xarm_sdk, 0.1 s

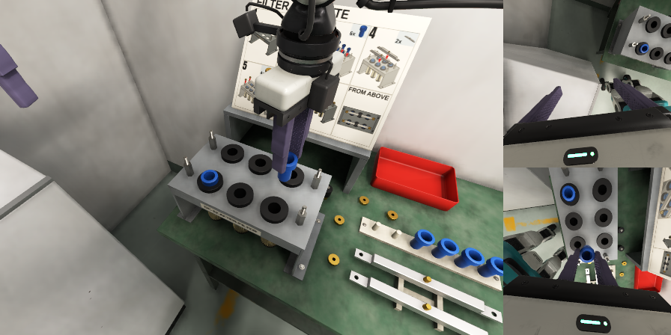R 426 -44 300, 0 0 -100, 77 -64 0, 36. L 399 389 428, 0 0 -100, 0 -100 0, 128. Base. Head 3 49. Camera 148 4 593, 65 4 -76, 5 -100 0
right.set_servo_cartesian([426.2, -43.6, 300.0, -179.9, 0.1, 50.5])
right.set_gripper_position(237)
left.set_servo_cartesian([399.3, 388.7, 427.6, -179.9, 0.0, 0.0])
left.set_gripper_position(850)
base.move(0.0, 0.0, 0.0)
head.move(3.1, 49.3)

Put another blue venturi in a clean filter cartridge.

right.set_servo_cartesian([427.3, 8.4, 305.0, -179.9, -0.3, 50.5])
right.set_gripper_position(171)
left.set_servo_cartesian([399.2, 388.8, 427.6, -180.1, 0.0, 0.0])
base.move(0.0, 0.1, 0.0)
head.move(3.3, 49.3)
